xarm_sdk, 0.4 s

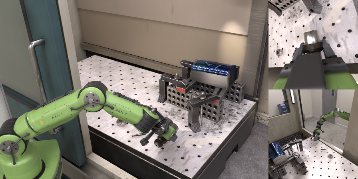R 590 138 80, 32 58 -75, 65 -71 -27, 61. Camera 409 -822 838, 5 87 -48, 99 -9 -6
arm.set_servo_cartesian([590.0, 138.4, 79.8, -159.9, -37.4, 30.2])
arm.set_gripper_position(549)

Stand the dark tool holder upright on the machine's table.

arm.set_servo_cartesian([593.0, 138.6, 83.8, -147.3, -32.2, 9.0])
arm.set_gripper_position(459)
